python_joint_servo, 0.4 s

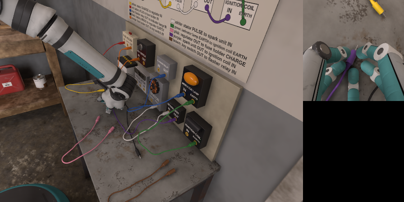R joints 29 39 98 47 65 -25, 592 -104 26, 17 66 -73, 86 -46 -22, 26, tips 0 -21 146, 20 -6 147, 12 17 147, -12 17 147, -20 -7 147. Torso joints 563. Base. Camera 216 -711 553, 59 55 -59, 71 -70 5
arm.servo_j([0.506, 0.682, 1.707, 0.817, 1.142, -0.436])
arm.gripper.move(0.026)
arm.move_thumb(0.000, -0.021, 0.146)
arm.move_index(0.020, -0.006, 0.147)
arm.move_middle(0.012, 0.017, 0.147)
arm.move_ring(-0.012, 0.017, 0.147)
arm.move_little(-0.020, -0.007, 0.147)
torso.move(0.563)
base.move(0.000, 0.000, 0.000)

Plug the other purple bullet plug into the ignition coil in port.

arm.servo_j([0.506, 0.693, 1.709, 0.822, 1.132, -0.446])
arm.gripper.move(0.027)
arm.move_ring(-0.013, 0.017, 0.147)
